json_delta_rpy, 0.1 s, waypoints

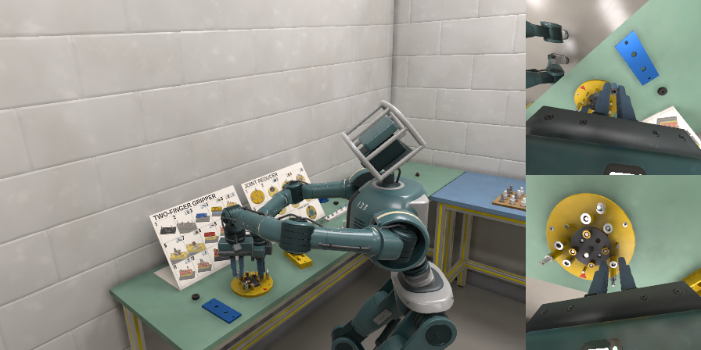R 476 -39 44, 0 -1 -100, -9 -100 1, 19. L 538 106 129, 0 1 -100, 100 -1 0, 13. Base. Camera 321 1298 861, 9 -95 -31, -100 -7 -6

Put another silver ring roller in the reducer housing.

{"right": {"position": {"x": -3.8, "y": -7.1, "z": 38.0}, "rotation": {"roll": 0.2, "pitch": -0.1, "yaw": -0.4}}, "left": {"position": {"x": -0.3, "y": 0.1, "z": 0.3}, "rotation": {"roll": -0.4, "pitch": 0.2, "yaw": 0.1}, "grip": 0.00}, "base": {"forward": 0.2, "left": -0.1, "turn_left": 0.0}}
